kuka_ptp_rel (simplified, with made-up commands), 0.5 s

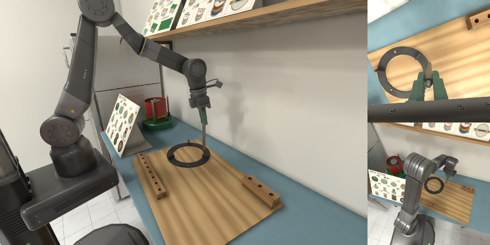R joints 26 34 82 -1 53 7, 514 -301 240, 15 -9 -98, -53 -85 0, 13. Torso joints 500. Base. Camera -14 -732 520, 63 67 -39, 72 -70 -4

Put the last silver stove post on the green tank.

PTP_REL {A1 -14.43, A2 -5.32, A3 7.26, A4 -4.70, A5 -0.76, A6 24.95}
GRIP(7.2)
